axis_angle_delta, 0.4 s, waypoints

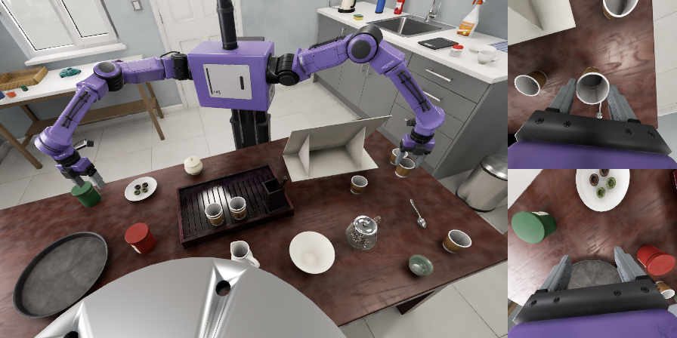R 616 -424 205, 0 0 -100, -12 99 0, 78. L 215 752 138, 0 0 -100, 1 100 0, 59. Base. Camera 1025 383 834, -67 -23 -70, -25 96 -8

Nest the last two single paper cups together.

right position: 0.0 -0.1 0.0; rotation: 0.75 -0.64 -0.15 0.2
left position: 3.0 -8.5 5.4; rotation: -0.02 0.03 -1.00 6.6; gripper: 5.8
base: 0.0 0.0 0.0
